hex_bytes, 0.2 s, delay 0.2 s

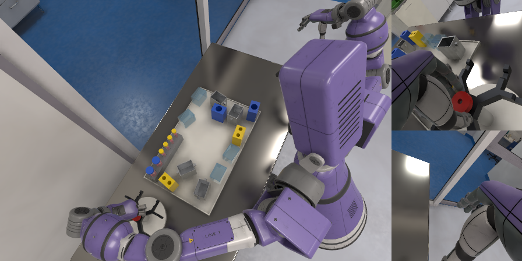R 410 747 749, 0 100 0, -56 0 83, 96, tips 15 -12 123, 21 106 124, 4 106 125, -12 107 122. L -325 882 50, -1 100 0, -91 -1 -41, 36, tips 17 -19 125, 23 -72 126, 6 -68 125, -10 -42 57. Base. Camera 1030, -10 91 41, 99 11 0

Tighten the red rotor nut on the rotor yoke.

8008008008008008000008008008008008008008008008008008008008108198057EE81625389D80080080080080080080D7F4800800802815800800800
